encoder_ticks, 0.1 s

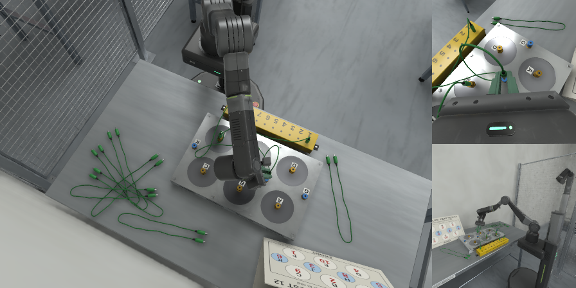R joints -34 60 50 41 78 -109, 542 434 124, -41 50 -76, 76 65 2, 12. Torso joints 489. Base. Camera 909 418 1195, -34 -17 -93, -44 90 0
1665,2729,2622,2516,2934,805,12,489,0,0,2048

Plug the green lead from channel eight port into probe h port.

1666,2752,2614,2517,2934,804,0,489,0,0,2048
